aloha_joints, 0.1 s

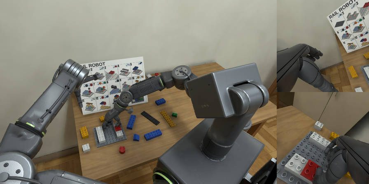R joints 93 20 -115 82 125 -34 -25, 518 29 33, -19 7 -98, 35 94 0, 24, tips 13 15 90, 13 66 92, 5 36 62, -9 34 55, -18 33 50. L joints 121 47 -96 104 83 -81 58, 538 176 317, 0 0 -100, -100 0 0, 81, tips 13 10 103, 18 -89 104, 3 -90 105, -11 -90 102, -24 -88 86. Torso joints 631. Base. Camera 0 328 789, 56 -52 -64, -65 -76 4
[2.114, 0.824, -1.680, 1.817, 1.456, -1.410, 1.007, 1.00, 0.013, 0.010, 0.103, 0.018, -0.089, 0.104, 0.003, -0.090, 0.105, -0.011, -0.090, 0.102, -0.024, -0.088, 0.086, 1.632, 0.357, -2.016, 1.432, 2.184, -0.598, -0.443, 0.29, 0.013, 0.015, 0.090, 0.013, 0.066, 0.092, 0.005, 0.036, 0.062, -0.009, 0.034, 0.055, -0.018, 0.033, 0.050, 0.631, 0.000, 0.000, 0.000]

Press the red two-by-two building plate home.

[2.112, 0.821, -1.681, 1.807, 1.458, -1.409, 1.000, 1.00, 0.013, 0.010, 0.103, 0.018, -0.089, 0.104, 0.003, -0.090, 0.105, -0.011, -0.090, 0.102, -0.024, -0.088, 0.086, 1.622, 0.356, -2.011, 1.429, 2.183, -0.596, -0.447, 0.32, 0.013, 0.012, 0.091, 0.013, 0.066, 0.092, 0.005, 0.036, 0.061, -0.009, 0.034, 0.055, -0.018, 0.033, 0.050, 0.630, 0.000, 0.000, 0.000]
